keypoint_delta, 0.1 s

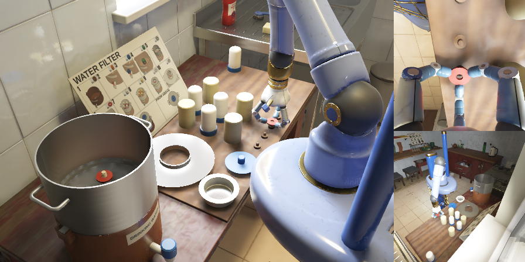R 246 775 1024, 0 100 0, -50 0 87, 34, tips 0 -25 133, 22 13 132, -21 12 132. Base. Camera 805, -1 62 79, 100 1 0

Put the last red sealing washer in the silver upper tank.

R500493500493499513507500487t500502499i495497498m505498498 B500500500
